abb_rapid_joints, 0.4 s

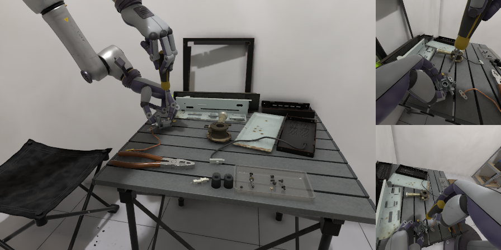R joints -26 86 44 126 -78 -33, 583 22 194, 22 5 -97, -4 -100 -6, 14, tips 13 36 136, 24 69 138, 6 63 137, -11 28 71. L joints 17 95 62 -112 -35 83, 602 62 23, -30 -55 -78, -88 48 0, 31, tips 16 -29 136, 24 -73 137, 5 -78 137, -11 -28 70. Camera 145 -487 320, 66 63 -40, 69 -72 -1
T_ROB_R: MoveAbsJ [-26.3,86.0,44.1,126.2,-78.4,-33.3], vmax, fine, tool0;
T_ROB_R: g_MoveTo 13.9;
T_ROB_R: Set_thumb [13.2,35.7,136.3];
T_ROB_R: Set_index [24.0,68.7,138.2];
T_ROB_R: Set_middle [5.5,63.5,137.1];
T_ROB_R: Set_ring [-11.0,27.6,70.7];
T_ROB_L: MoveAbsJ [17.0,94.6,61.5,-111.6,-34.8,82.9], vmax, fine, tool0;
T_ROB_L: g_MoveTo 30.5;
T_ROB_L: Set_thumb [16.4,-28.8,136.2];
T_ROB_L: Set_index [24.5,-73.3,136.8];
T_ROB_L: Set_middle [5.5,-78.5,137.3];
T_ROB_L: Set_ring [-11.0,-28.0,70.4];

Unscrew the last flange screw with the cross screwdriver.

T_ROB_R: MoveAbsJ [-24.9,93.2,27.4,132.2,-89.6,-31.3], vmax, fine, tool0;
T_ROB_R: g_MoveTo 0.0;
T_ROB_R: Set_thumb [17.9,56.7,129.3];
T_ROB_R: Set_index [23.0,49.7,131.2];
T_ROB_R: Set_middle [5.5,60.6,136.0];
T_ROB_R: Set_ring [-10.9,28.0,71.1];
T_ROB_L: MoveAbsJ [17.1,95.3,61.1,-111.7,-34.6,82.8], vmax, fine, tool0;
T_ROB_L: g_MoveTo 15.2;
T_ROB_L: Set_thumb [13.3,-48.8,130.2];
T_ROB_L: Set_index [25.5,-68.4,135.7];
T_ROB_L: Set_middle [4.5,-62.4,131.3];
T_ROB_L: Set_ring [-11.0,-28.5,70.6];
